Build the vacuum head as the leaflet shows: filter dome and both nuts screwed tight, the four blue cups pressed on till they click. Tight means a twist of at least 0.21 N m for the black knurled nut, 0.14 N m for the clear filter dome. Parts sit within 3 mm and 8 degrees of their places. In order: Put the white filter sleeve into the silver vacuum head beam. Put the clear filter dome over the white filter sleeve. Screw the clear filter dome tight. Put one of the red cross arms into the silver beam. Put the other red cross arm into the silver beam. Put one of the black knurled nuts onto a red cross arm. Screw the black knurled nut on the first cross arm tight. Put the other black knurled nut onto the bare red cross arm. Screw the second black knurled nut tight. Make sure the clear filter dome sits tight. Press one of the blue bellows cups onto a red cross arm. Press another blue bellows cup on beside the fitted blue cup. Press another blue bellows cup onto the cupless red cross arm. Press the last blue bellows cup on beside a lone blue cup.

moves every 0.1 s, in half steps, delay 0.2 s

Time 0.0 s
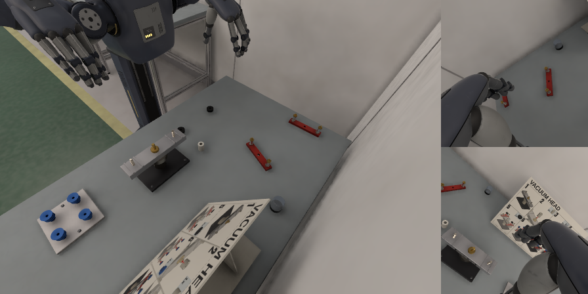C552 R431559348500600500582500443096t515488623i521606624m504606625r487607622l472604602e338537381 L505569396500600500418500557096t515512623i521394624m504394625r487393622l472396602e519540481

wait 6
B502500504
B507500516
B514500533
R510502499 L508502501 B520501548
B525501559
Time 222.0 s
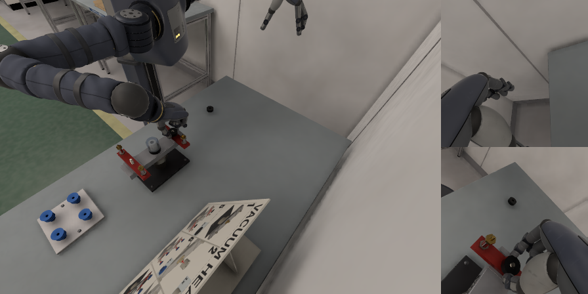C552 R467618357500600500557500582012t512527624i515565626m507545563r490542556l478542551e381566357 L553568429500600500403500523096t515512623i521394624m504394625r487393622l472396602e535540513

R500500500500532498500
R500500500500530500500
R500500500500522500500t511513497
R500500498500516500500
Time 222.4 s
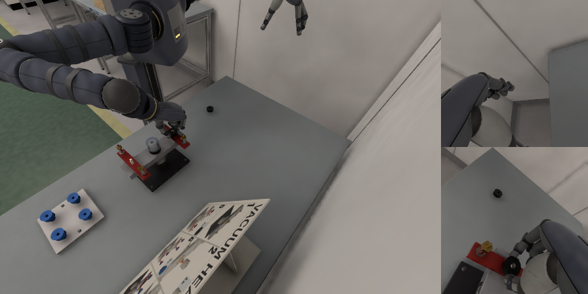C552 R467618358500600500574500567012t509527624i516564626m507545563r490542556l478542551e377565362 L553568429500600500403500523096t515512623i521394624m504394625r487393622l472396602e535540513

R500500500500512500500t514514497
R500500500500496500500
hold
hold
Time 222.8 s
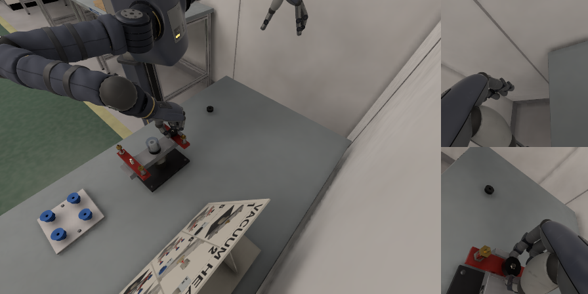C552 R467618358500600500577500564012t509527624i516564626m507545563r490542556l478542551e376564363 L553568429500600500403500523096t515512623i521394624m504394625r487393622l472396602e535540513

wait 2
R500500500500500500500t507507499i500494498
Rt500499500i500499500
Rt500498500i500502500
Rt500497500i500503500
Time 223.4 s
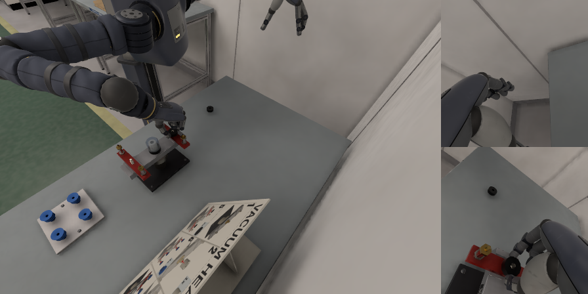C552 R467618358500600500575500566013t509527624i516564626m507545563r490542556l478542551e376564362 L553568429500600500403500523096t515512623i521394624m504394625r487393622l472396602e535540513

Rt501497500i500504500
Rt501497500
Rt501499500i500503500m500500501r500500501
Rt503501500m500499505r500498503l501498503
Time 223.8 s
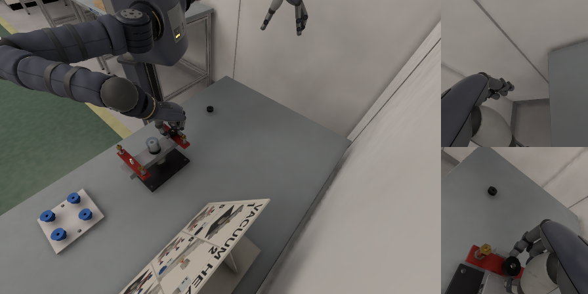C552 R467618358500600500576500565018t509523624i516568626m507545563r490542556l478542551e376564362 L553568429500600500403500523096t515512623i521394624m504394625r487393622l472396602e535540513

Rt504501500i499501499m500499506r500498506l500498505
Rt504501500m500500506r500499504l500499504
Rt503501500m499500506r500500503l500500502
Rm499500505r500500502l500500502
